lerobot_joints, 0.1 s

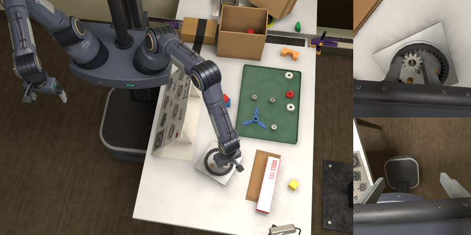R joints -14 11 5 95 -20 81 24, 409 -176 439, 0 0 -100, 0 -100 0, 110. L joints 32 56 -15 74 -6 37 -1, 454 525 50, 0 2 -100, 56 -83 -2, 39. Torso joints 585. Base. Camera 1100 454 1792, -44 -9 -90, -13 99 -4
{"right_j1.pos": -13.8, "right_j2.pos": 11.3, "right_j3.pos": 5.2, "right_j4.pos": 95.4, "right_j5.pos": -20.2, "right_j6.pos": 80.8, "right_j7.pos": 23.5, "right_grip.pos": 100, "left_j1.pos": 32.4, "left_j2.pos": 56.3, "left_j3.pos": -15.0, "left_j4.pos": 73.8, "left_j5.pos": -6.1, "left_j6.pos": 37.3, "left_j7.pos": -1.2, "left_grip.pos": 35, "t1.pos": 584.6, "forward.pos": 0.0, "left.pos": 0.0, "turn_left.pos": 0.0}

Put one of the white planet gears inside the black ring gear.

{"right_j1.pos": -13.8, "right_j2.pos": 11.3, "right_j3.pos": 5.2, "right_j4.pos": 95.4, "right_j5.pos": -20.2, "right_j6.pos": 80.8, "right_j7.pos": 23.5, "right_grip.pos": 100, "left_j1.pos": 33.1, "left_j2.pos": 56.8, "left_j3.pos": -14.5, "left_j4.pos": 72.7, "left_j5.pos": -5.8, "left_j6.pos": 38.6, "left_j7.pos": -1.8, "left_grip.pos": 26, "t1.pos": 584.6, "forward.pos": 0.0, "left.pos": 0.1, "turn_left.pos": 0.0}
